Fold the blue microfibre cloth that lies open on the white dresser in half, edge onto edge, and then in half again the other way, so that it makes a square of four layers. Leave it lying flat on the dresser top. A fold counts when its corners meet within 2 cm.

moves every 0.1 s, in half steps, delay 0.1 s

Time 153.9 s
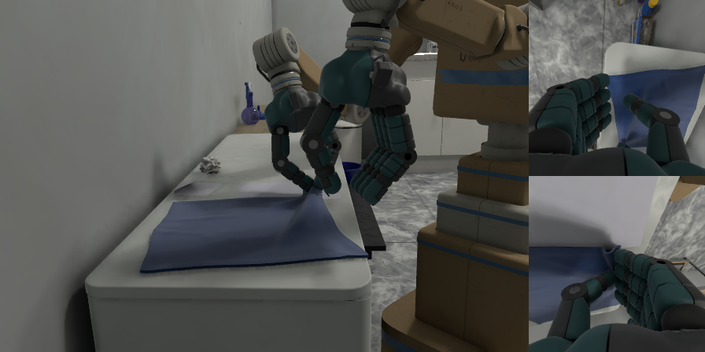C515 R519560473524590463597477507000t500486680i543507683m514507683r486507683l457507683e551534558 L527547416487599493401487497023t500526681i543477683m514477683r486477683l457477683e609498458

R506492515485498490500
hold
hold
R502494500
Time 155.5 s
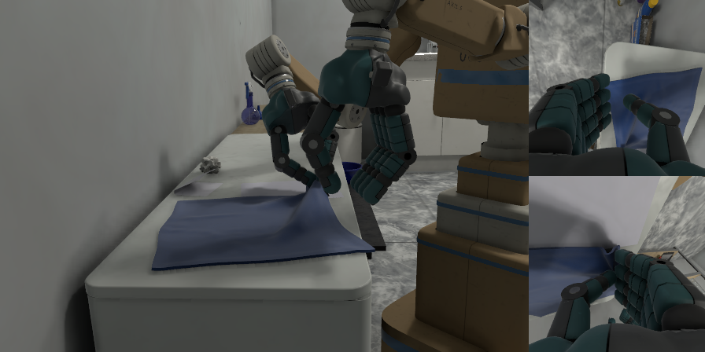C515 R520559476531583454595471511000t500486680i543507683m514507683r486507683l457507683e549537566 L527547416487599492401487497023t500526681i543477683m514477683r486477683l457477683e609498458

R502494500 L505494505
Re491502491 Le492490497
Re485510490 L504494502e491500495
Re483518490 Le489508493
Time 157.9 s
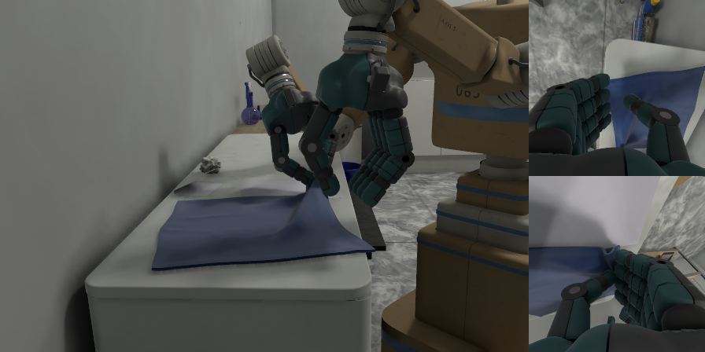C515 R520559476531583454595471511000t500486679i543507683m514507683r486507683l457507683e540551562 L527549418488599494401488495023t500526681i543477683m514477683r486477683l457477683e605514454

L500530536507488493500
L500528534505490493500
L501520528505492495500
L502514520502494496500
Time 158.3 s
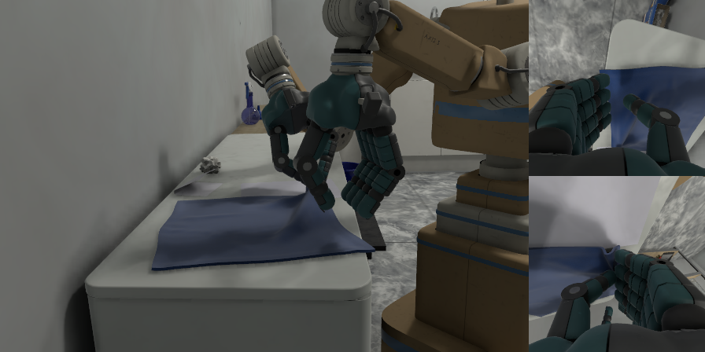C515 R520559476531583454595471511000t500486679i543507683m514507683r486507683l457507683e540551562 L526556425494600497401494486023t500526681i543477683m514477683r486477683l457477683e603515458

L503506512502496498500
L505500507
hold
hold
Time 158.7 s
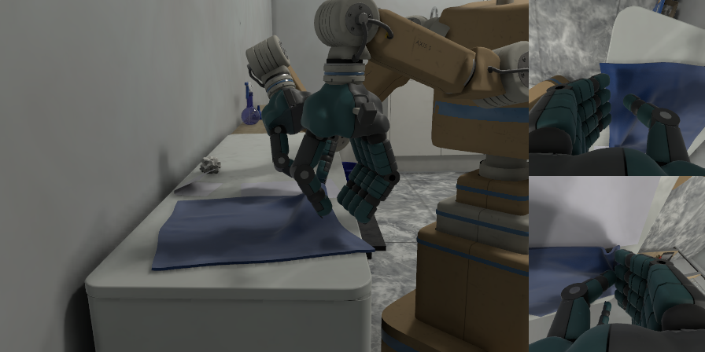C515 R520559476531583454595471511000t500486679i543507683m514507683r486507683l457507683e540551562 L525558428497600499402496483023t500526681i543477683m514477683r486477683l457477683e602515460

hold
hold
L506496501
L508494501
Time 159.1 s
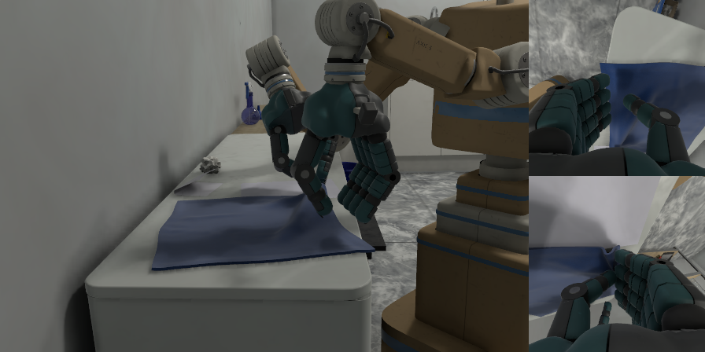C515 R520559476531583454595471511000t500486679i543507683m514507683r486507683l457507683e540551562 L525558428497600499401496483023t500526681i543477683m514477683r486477683l457477683e602515460

hold
L508496503
hold
hold
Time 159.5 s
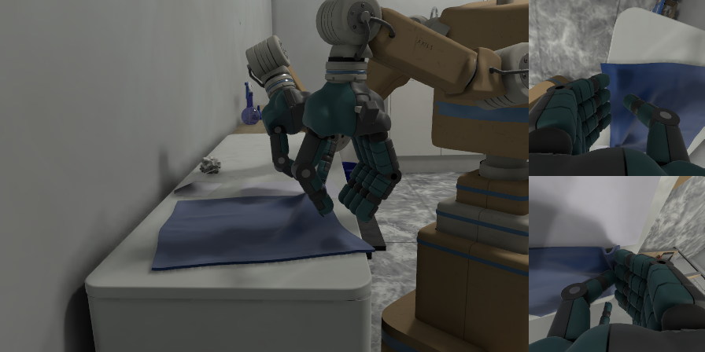C515 R520559476531583454595471511000t500486679i543507683m514507683r486507683l457507683e540551562 L526558428496600499402496483023t500526681i543477683m514477683r486477683l457477683e602515459

L506502503
L506518503500502498500
L506530501500502496500
L506530501503500494500
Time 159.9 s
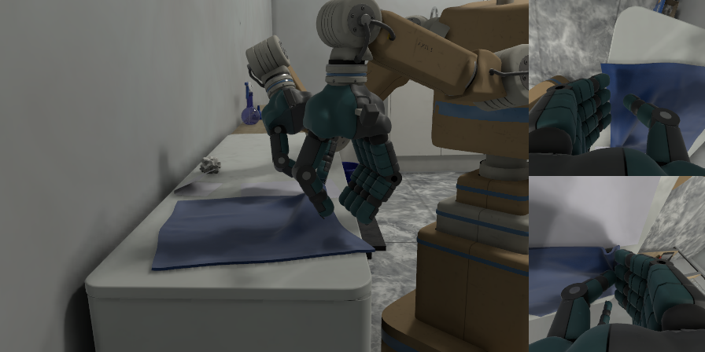C515 R520559476531583454595471511000t500486679i543507683m514507683r486507683l457507683e540551562 L526560428497600499401497484023t500526681i543477683m514477683r486477683l457477683e602516460

L508524501
L508520501
L508518503
L506508503
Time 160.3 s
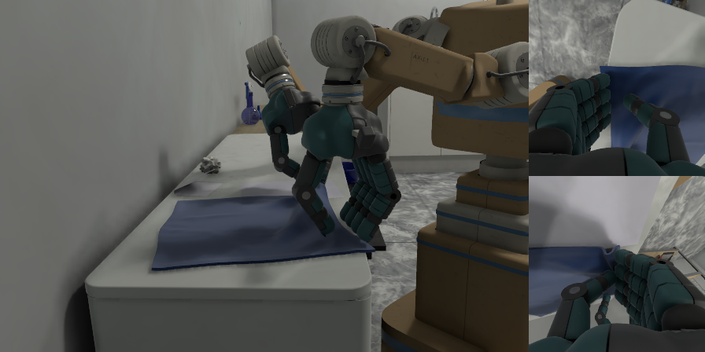C515 R520559476531583454595471511000t500486679i543507683m514507683r486507683l457507683e540551562 L526566428500600500401500484023t500526681i543477683m514477683r486477683l457477683e602515460

L508504503
L508506503
Lt500501500m500500501
L508504503500500498500i500500501
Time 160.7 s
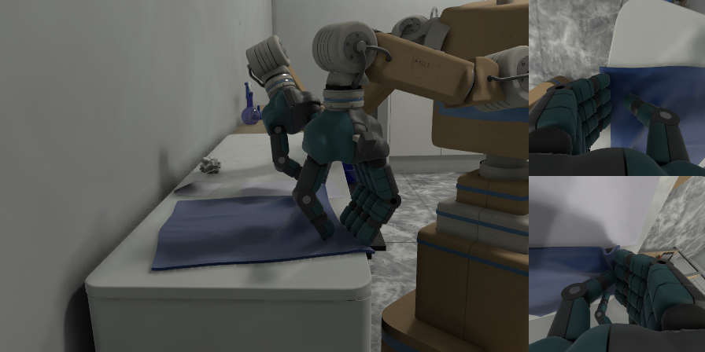C515 R520559476531583454595471511000t500486679i543507683m514507683r486507683l457507683e540551562 L526568428499600500401499484023t500525680i543477683m514477683r486477683l457477683e602517460

hold
L508506503
hold
L508504503
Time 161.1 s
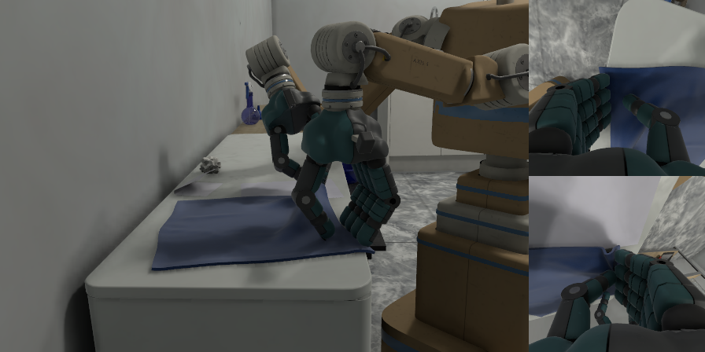C515 R520559476531583454595471511000t500486679i543507683m514507683r486507683l457507683e540551562 L526568428500600500401500484022t500525680i543477683m514477683r486477683l457477683e602516461

Lt500497500i500504500m500504500r500504500l500504500
Lt500496500i500505500m500505500r500505500l500505500
Li500505500m500505500r500505500l500505500
Lt500496500i500505500m500505500r500505500l500505500
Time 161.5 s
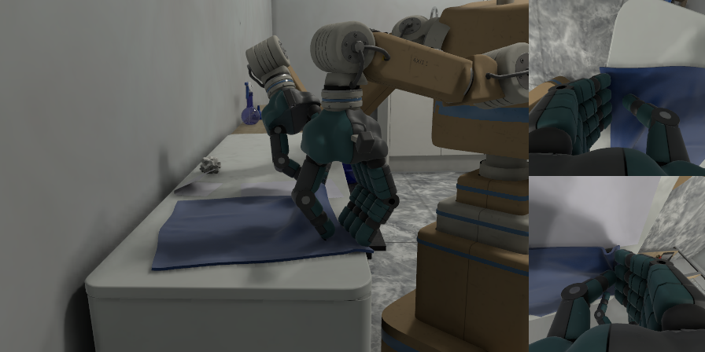C515 R520559476531583454595471511000t500486679i543507683m514507683r486507683l457507683e540551562 L526568428500600500401500484019t500524680i543480683m514480683r486480683l457480683e602515461

L510504503t500496500i500505500m500505500r500505500l500505500
Lt500496500i500505500m500505500r500505500l500505500
Lt500496500i500505500m500505500r500505500l500505500
Lt500496500i500505500m500505500r500505500l500505500
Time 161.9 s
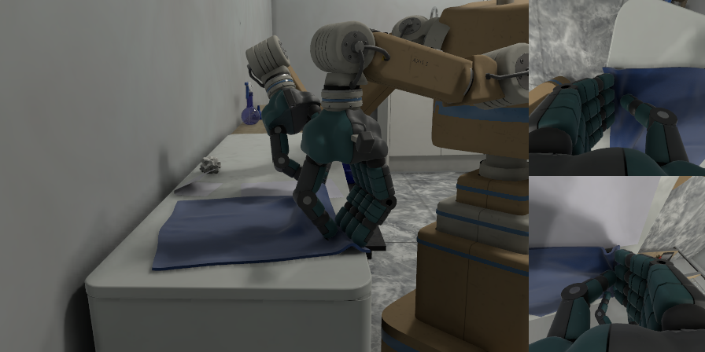C515 R520559476531583454595471511000t500486679i543507683m514507683r486507683l457507683e540551562 L526568428500600499401500484009t500520680i543485683m514485683r486485683l457485683e602516461

Lt500496500i500505500m500505500r500505500l500505500
Li500505500m500505500r500505500l500505500
Lt500496500i500505500m500505500r500505500l500505500
Lt500496500i500505500m500505500r500505500l500505500
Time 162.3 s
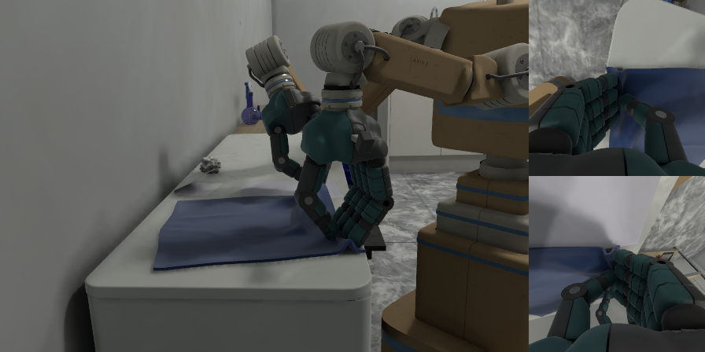C515 R520559476531583454595471511000t500486679i543507683m514507683r486507683l457507683e540551562 L526568428500600499401500484001t500517680i543491683m514491683r486491683l457491683e602516461

L510506503t500498500i500501500m500501500r500501500l500501500
Lt500488495i500505498m500505498r500505498l500505498
L510506503t500478490i500509496m500509496r500509496l500509496
Lt500473487i500512495m500511495r500512495l500511495
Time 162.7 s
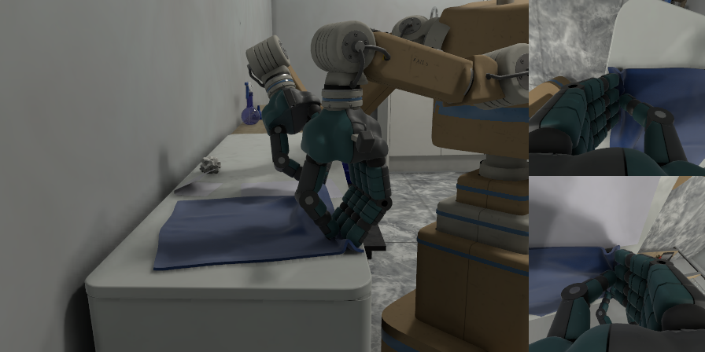C515 R520559476531583454595471511000t500486679i543507683m514507683r486507683l457507683e540551562 L526567428500600499401500484000t500517681i543493684m514493684r486493684l457493684e602516461

L510504503t500474487i500511495m500511495r500511495l500511495
hold
hold
hold
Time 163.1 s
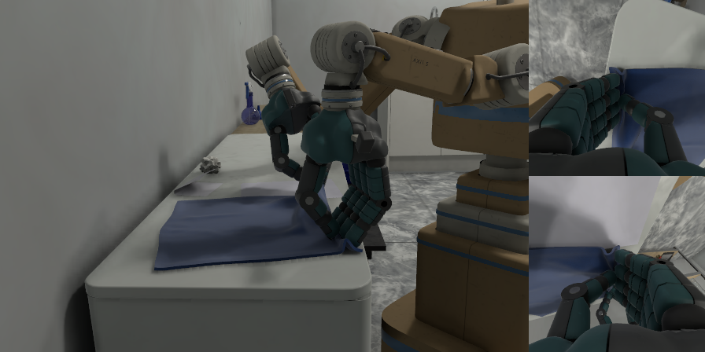C515 R520559476531583454595471511000t500486679i543507683m514507683r486507683l457507683e540551562 L526568428500600499401500484000t500516680i543495683m514495683r486495683l457495683e602516461

hold
hold
hold
hold
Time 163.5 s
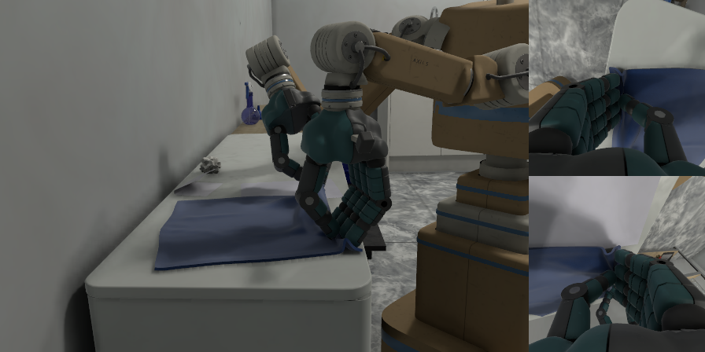C515 R520559476531583454595471511000t500486679i543507683m514507683r486507683l457507683e540551562 L526568428500600500401500484000t500515680i543495683m514495683r486495683l457495683e602516461

L510506503
hold
hold
hold
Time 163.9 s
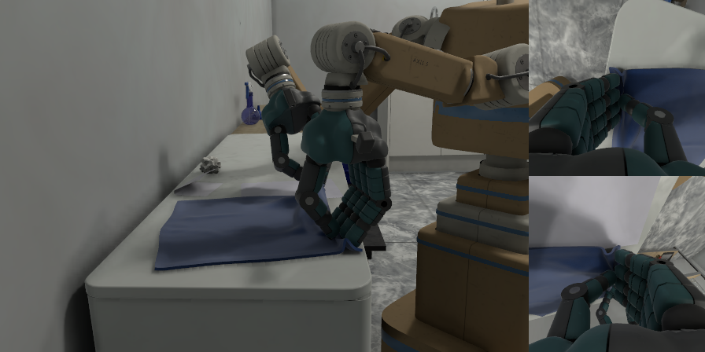C515 R520559476531583454595471511000t500486679i543507683m514507683r486507683l457507683e540551562 L526568428500600499401500484000t500515680i543495683m514495683r486495683l457495683e602516461

hold
hold
hold
hold
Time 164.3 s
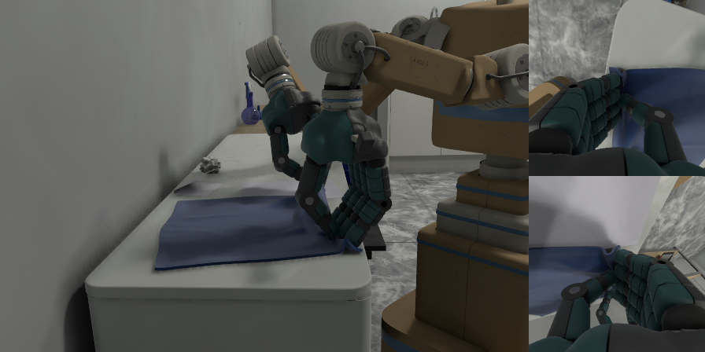C515 R520559476531583454595471511000t500486679i543507683m514507683r486507683l457507683e540551562 L526568428500600499401500484000t500515680i543495683m514495683r486495683l457495683e602516461

hold
hold
L510496501497500506500
L518486502493500511500
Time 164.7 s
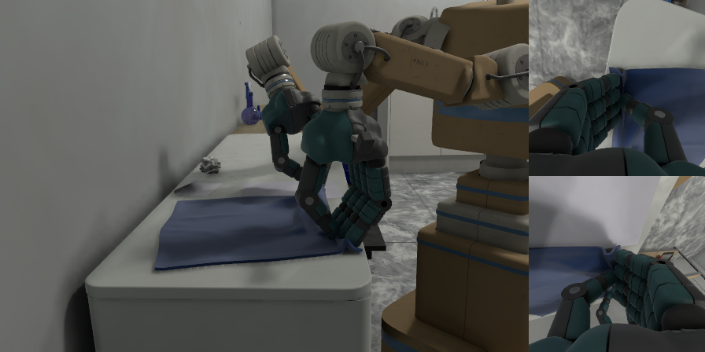C515 R520559476531583454595471511000t500486679i543507683m514507683r486507683l457507683e540551562 L526567428499600499401499484000t500515680i543495683m514495683r486495683l457495683e603518461

L524478505490500515500
L525474507486500516500
L525478507484500516500
L523482507482500516500
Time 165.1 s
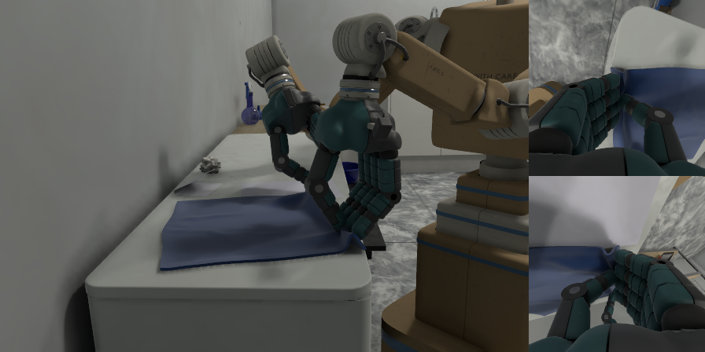C515 R520559476531583454595471511000t500486679i543507683m514507683r486507683l457507683e540551562 L529564428489599492402488484000t500515680i543495683m514495683r486495683l457495683e608531461

L523484507482498514500
L521486507484498514500
L518490504489500511500
L514492504491500507500
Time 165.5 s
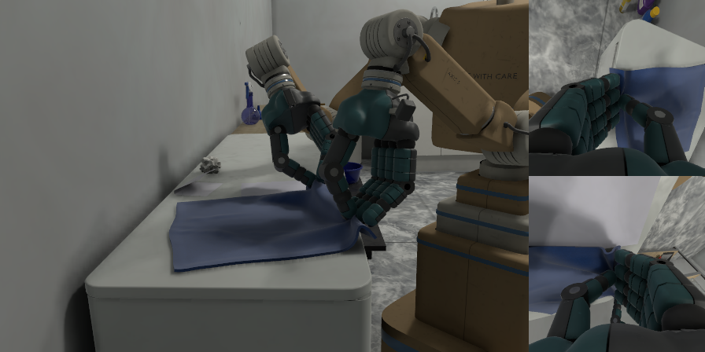C515 R520559476531583454595471511000t500486679i543507683m514507683r486507683l457507683e540551562 L533561429478595479404474486000t500515680i543495683m514495683r486495683l457495683e613544466

L508494503
hold
L504496498
hold
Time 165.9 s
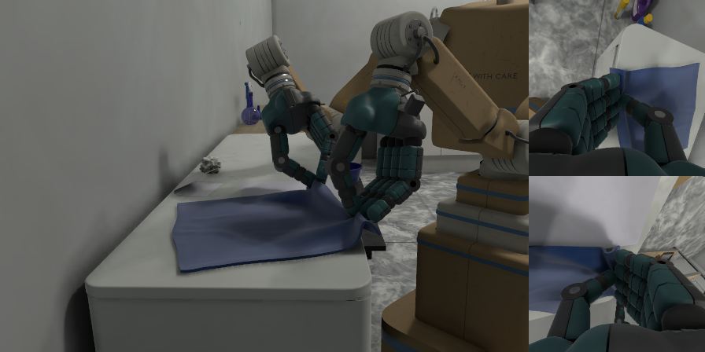C515 R520559476531583454595471511000t500486679i543507683m514507683r486507683l457507683e540551562 L535560430475593475405471487000t500515680i543495683m514495683r486495683l457495683e615548468

hold
hold
hold
hold
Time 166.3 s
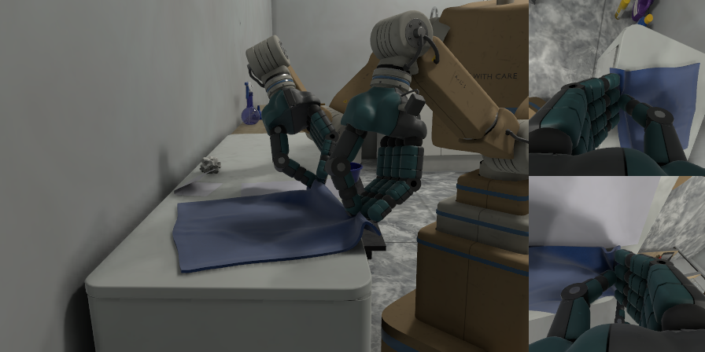C515 R520559476531583454595471511000t500486679i543507683m514507683r486507683l457507683e540551562 L535560429475594475405471487000t500515680i543495683m514495683r486495683l457495683e615548468

hold
R502498500 L502498500
hold
Re504492497 Le502492500
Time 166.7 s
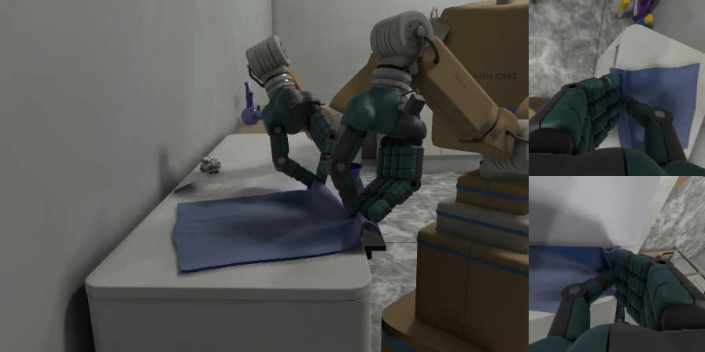C515 R520559476531583454595471511000t500486679i543507683m514507683r486507683l457507683e540551562 L535560429475594475405471487000t500515680i543495683m514495683r486495683l457495683e615548468

R504498500e508486499 Le506486503
Re510482499 L502498502e509482507
Re512478499 Le509482507
Re514476500 L504500500e511478507
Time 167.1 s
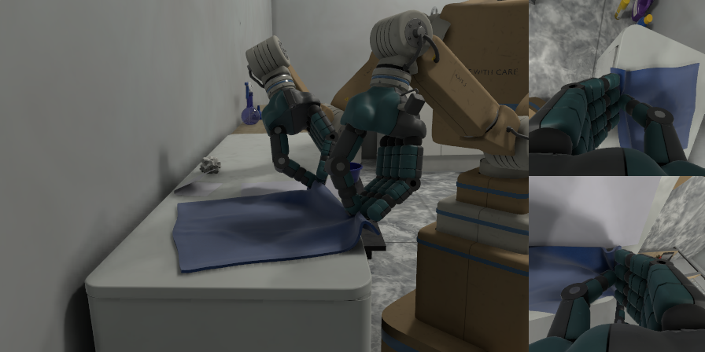C515 R520559476531583454595471511000t500486679i543507683m514507683r486507683l457507683e541549563 L535560429475594475405471487000t500515680i543495683m514495683r486495683l457495683e616546469

Re516472502 Le513472510
R502498502e516468502 Le513470510
Re516466502 Le513468510
Re516466500 Le513466510
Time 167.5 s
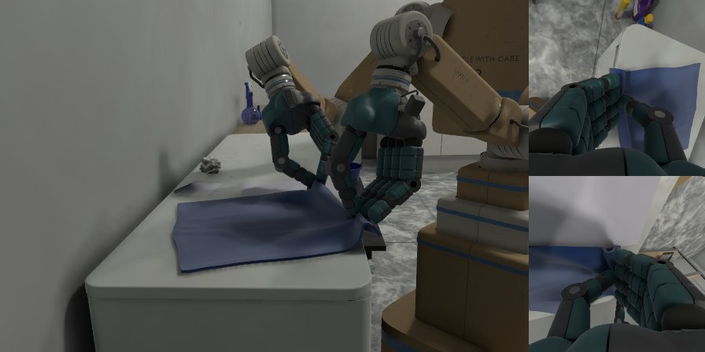C515 R520559476531583454595471511000t500486679i543507683m514507683r486507683l457507683e545544564 L535560429475594475405471487000t500515680i543495683m514495683r486495683l457495683e618541471

Re516464500 L502498500e511466509
Re514464500 Le511464509
Re514462498 Le511464507
R504496500e514460498 Le509462507
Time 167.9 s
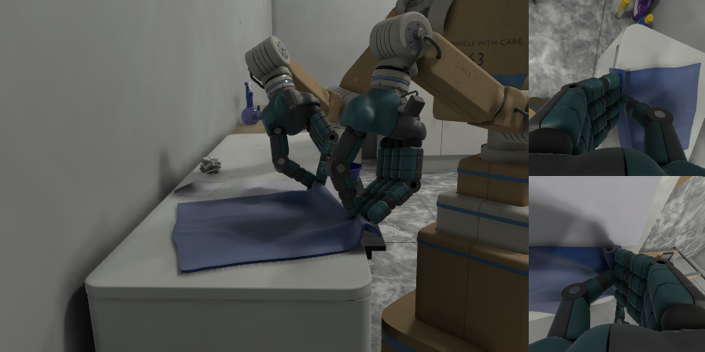C515 R520560476531583454595471511000t500486679i543507683m514507683r486507683l457507683e549537565 L535561429475594475405471487000t500515680i543495683m514495683r486495683l457495683e621534474

Re512460497 Le509462507
Re512460497 L504496500e507460505
Re510458497 L504496500e507460505
Re508458497 L502494500e506460503
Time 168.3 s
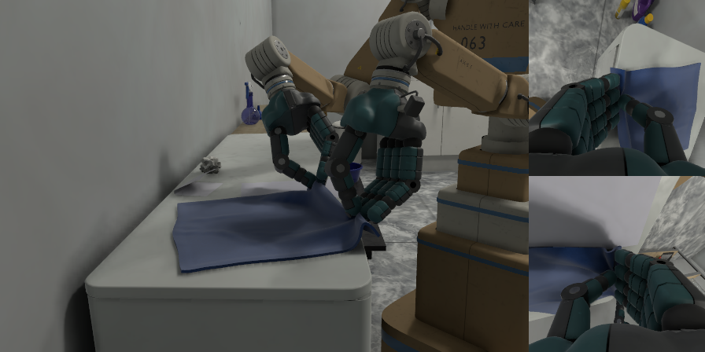C515 R520560476531583454595471511000t500486679i543507683m514507683r486507683l457507683e552530566 L535561429475594475405471487000t500515680i543495683m514495683r486495683l457495683e624527477

R504494502e506464497 Le504464502
Re502470496 Le502470500
Re501474494 Le500476498
L504494500500500502500
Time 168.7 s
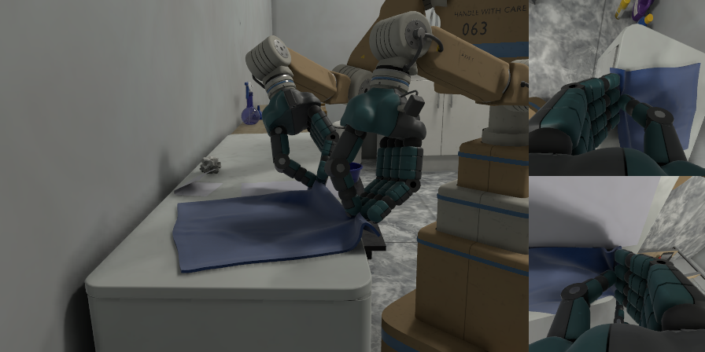C515 R520559476531583454595471511000t500486679i543507683m514507683r486507683l457507683e554524567 L535561429475594475405471487000t500515680i543495683m514495683r486495683l457495683e625521478

R502494500e497482494 Le498486496
hold
hold
hold
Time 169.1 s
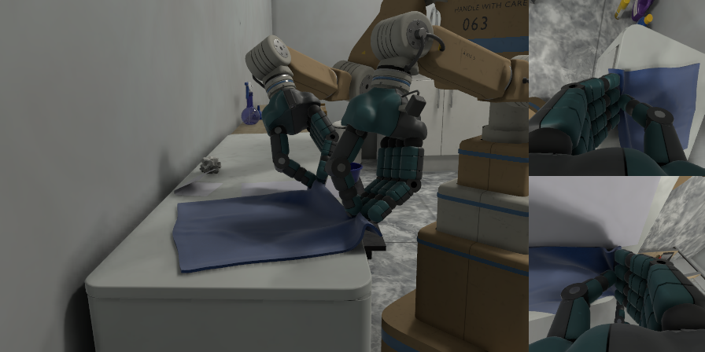C515 R520559476531583454595471511000t500486679i543507683m514507683r486507683l457507683e555522567 L535560429474593475405470487000t500515680i543495683m514495683r486495683l457495683e626519479

hold
L502494502
hold
hold
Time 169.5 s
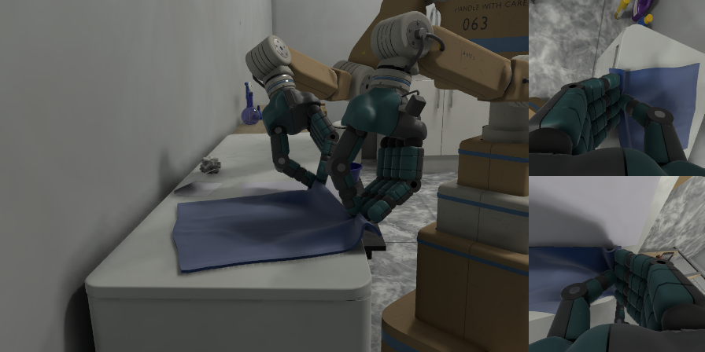C515 R520559476531583454595471511000t500486679i543507683m514507683r486507683l457507683e555522567 L535561429474593475405471487000t500515680i543495683m514495683r486495683l457495683e626519479

hold
hold
hold
hold
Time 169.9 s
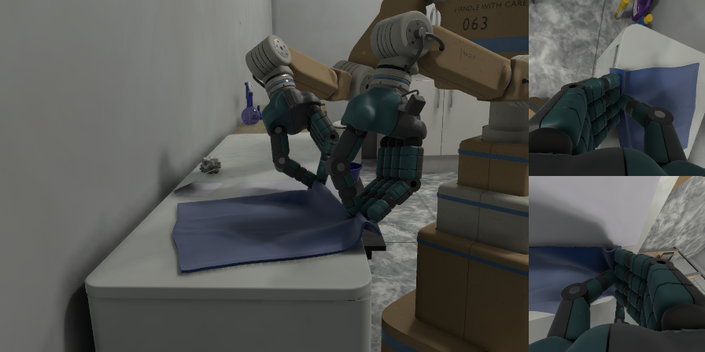C515 R520559476531583454595471511000t500486679i543507683m514507683r486507683l457507683e555522567 L535560429474593475405471487000t500515680i543495683m514495683r486495683l457495683e626519479

hold
hold
hold
hold
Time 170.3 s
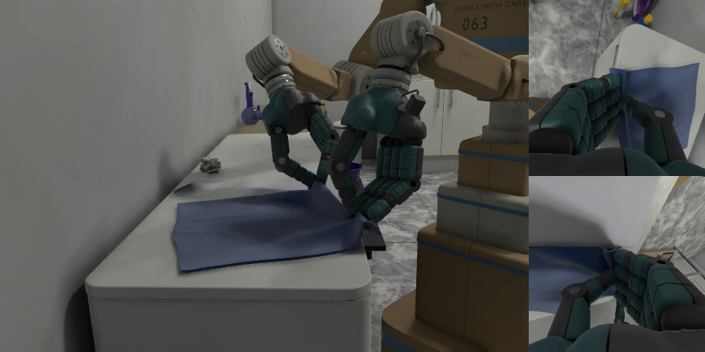C515 R520559476531583454595471511000t500486679i543507683m514507683r486507683l457507683e555522567 L535560430474593475405471487000t500515680i543495683m514495683r486495683l457495683e626519479

hold
hold
hold
hold
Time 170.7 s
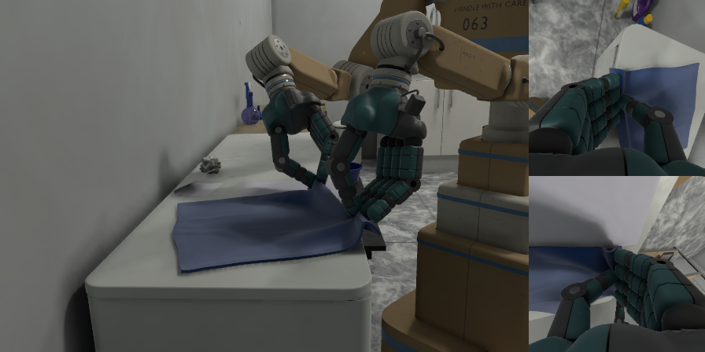C515 R520559476531583454595471511000t500486679i543507683m514507683r486507683l457507683e555522567 L535560430474593475405471487000t500515680i543495683m514495683r486495683l457495683e626519479

hold
hold
hold
hold
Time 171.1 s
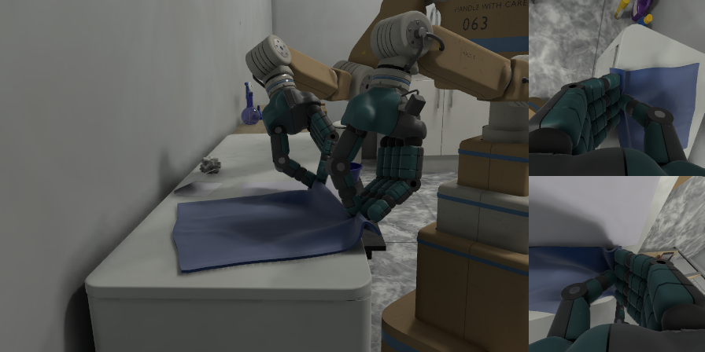C515 R520559476531583454595471511000t500486679i543507683m514507683r486507683l457507683e555522567 L535560429474593475405471487000t500515680i543495683m514495683r486495683l457495683e626519479

R516494502500498502500 L514492502
R532490504499496506500 L526490501
R548484504501496508500 L538486503502500500500
R556482505501496510500 L546484502
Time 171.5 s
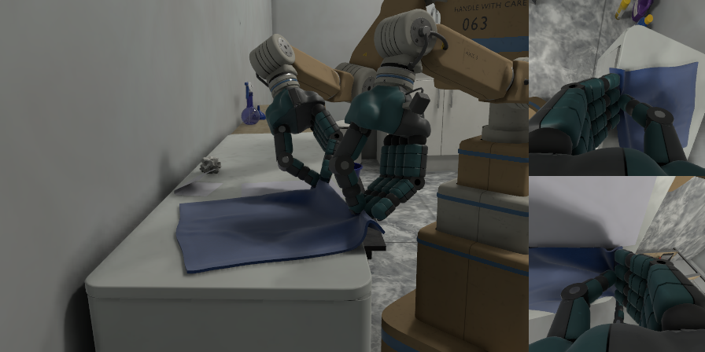C515 R524558477529584454596474513000t500486679i543507683m514507683r486507683l457507683e559526567 L538559430474593475405470487000t500515680i543495683m514495683r486495683l457495683e629522479

R562482503501494510500 L552482502502502500500
R564484506501494510500 L554484503504502498500
R566484506497494508500 L554482503
R566486508493494505500 L552482502
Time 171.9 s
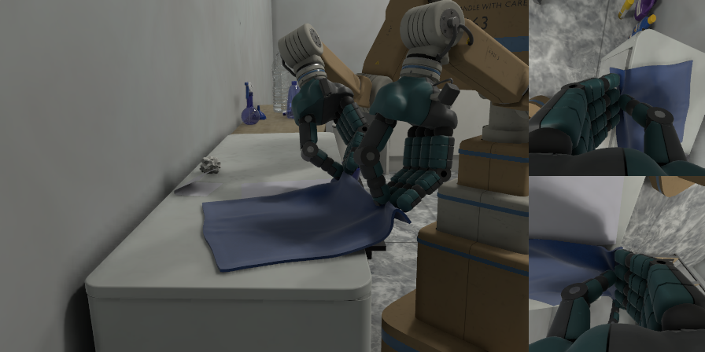C515 R535555478524586455597481516000t500486679i543507683m514507683r486507683l457507683e568531566 L547557430474594477405470487000t500515680i543495683m514495683r486495683l457495683e634526479

R560488507491496505500 L548484502502500498500
R554490506494496503500 L544484503
R544492505496496502500 L534486502502500500500
R530492504496498502500 L524490501502500500500
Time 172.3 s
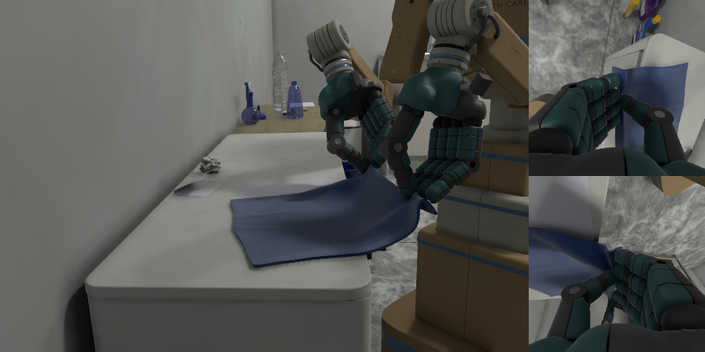C515 R547553479522585451597486519000t500486679i543507683m514507683r486507683l457507683e581537566 L558553431474594479405471487000t500515680i543495683m514495683r486495683l457495683e640530479

R516494502 L512494501
hold
L502498502
hold
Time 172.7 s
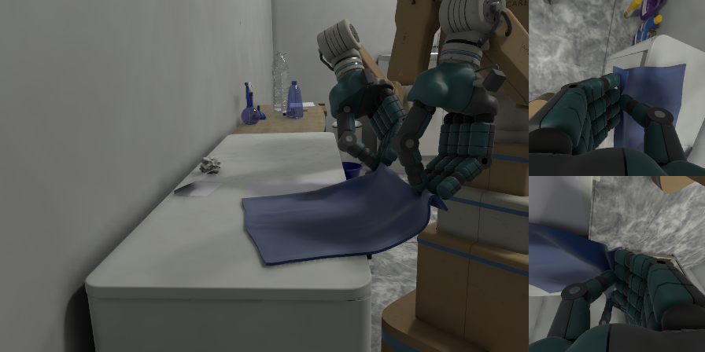C515 R551553479522584450597487520000t500486679i543507683m514507683r486507683l457507683e586538566 L561553431474594479405471487000t500515680i543495683m514495683r486495683l457495683e642531478

hold
hold
L500496502
R500498504
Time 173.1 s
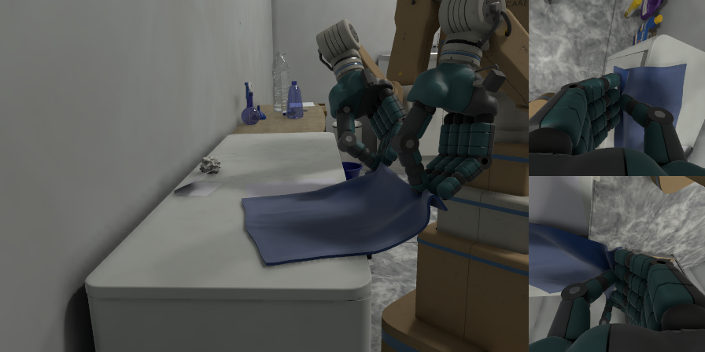C515 R551553479522584450597487520000t500486679i543507683m514507683r486507683l457507683e586538566 L561553431474594479405471487000t500515680i543495683m514495683r486495683l457495683e642531478

hold
L500496502
hold
hold
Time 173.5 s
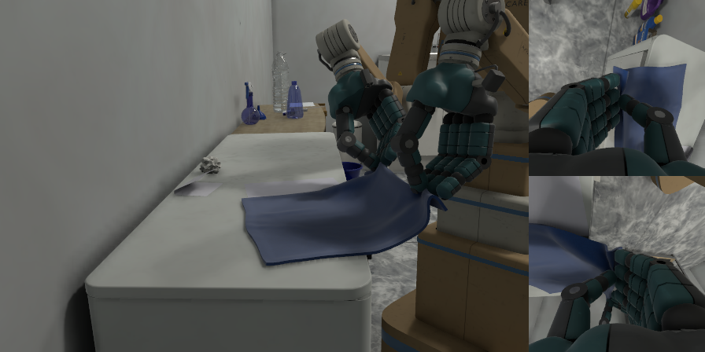C515 R551553480522584450597487520000t500486679i543507683m514507683r486507683l457507683e586538566 L560553431474594479405471487000t500515680i543495683m514495683r486495683l457495683e641531478

hold
hold
hold
hold
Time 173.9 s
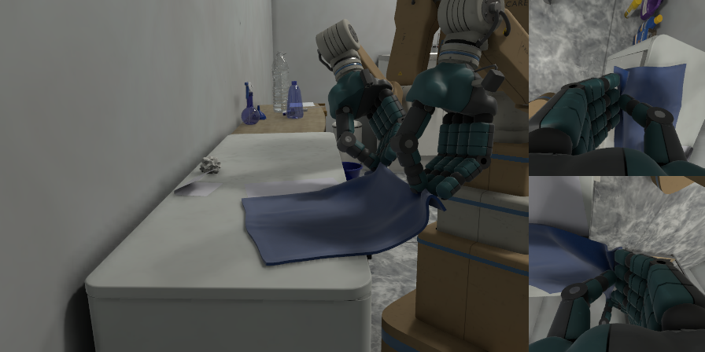C515 R551553480522584450597487520000t500486679i543507683m514507683r486507683l457507683e586538566 L560553431474594479405471487000t500515680i543495683m514495683r486495683l457495683e641531478

hold
hold
hold
hold
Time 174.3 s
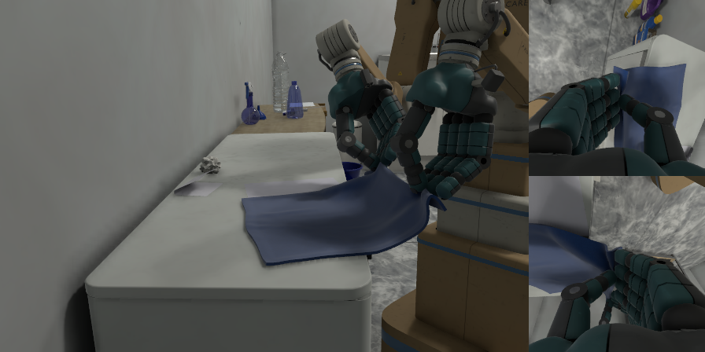C515 R551553480522584450597487520000t500486679i543507683m514507683r486507683l457507683e586538566 L560553431474594479405471487000t500515680i543495683m514495683r486495683l457495683e641531478

hold
hold
hold
hold
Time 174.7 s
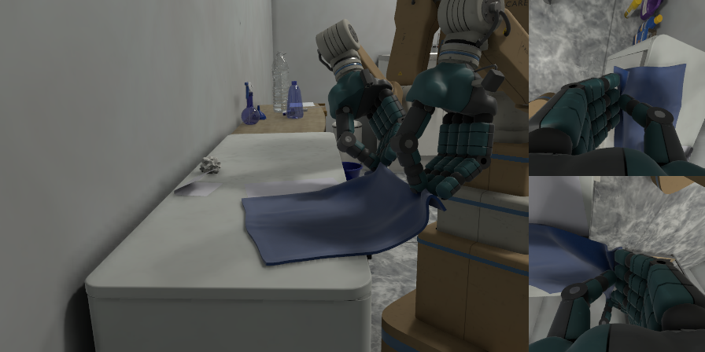C515 R551553480522584450597487520000t500486679i543507683m514507683r486507683l457507683e586538566 L560553431474594479405471487000t500515680i543495683m514495683r486495683l457495683e641531478

hold
hold
hold
hold
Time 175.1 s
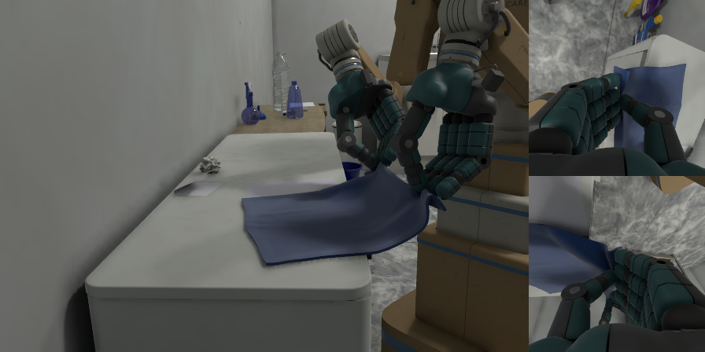C515 R551553480522584450597487520000t500486679i543507683m514507683r486507683l457507683e586538566 L560553431474594479405471487000t500515680i543495683m514495683r486495683l457495683e641531478

hold
hold
hold
hold
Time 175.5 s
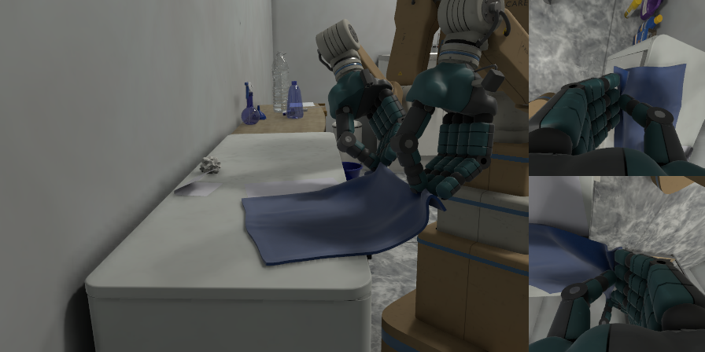C515 R551553480522584450597487520000t500486679i543507683m514507683r486507683l457507683e586538566 L560553431474594479405471487000t500515680i543495683m514495683r486495683l457495683e641531478

hold
hold
hold
hold
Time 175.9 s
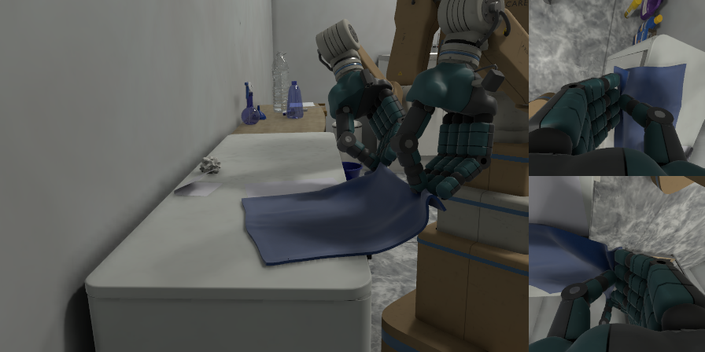C515 R551553480522584450597487520000t500486679i543507683m514507683r486507683l457507683e586538566 L560553431474594479405471487000t500515680i543495683m514495683r486495683l457495683e641531478

hold
hold
hold
hold
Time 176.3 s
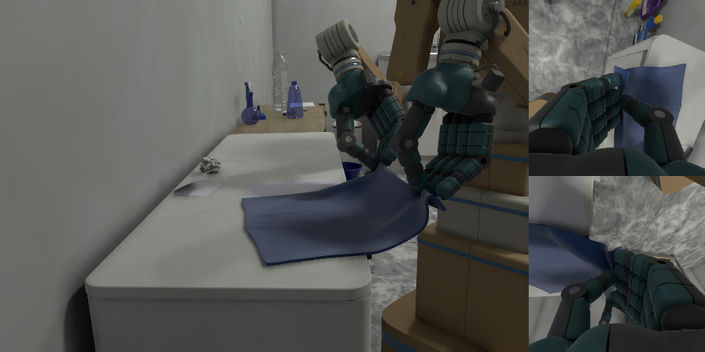C515 R551553480522584450597487520000t500486679i543507683m514507683r486507683l457507683e586538566 L560553431474594479405471487000t500515680i543495683m514495683r486495683l457495683e641531478

hold
hold
hold
hold
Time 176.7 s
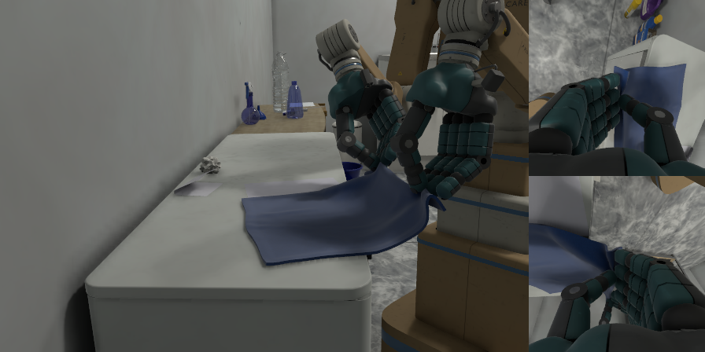C515 R551553480522584450597487520000t500486679i543507683m514507683r486507683l457507683e586538566 L560553431474594479405471487000t500515680i543495683m514495683r486495683l457495683e641531478

hold
hold
hold
hold
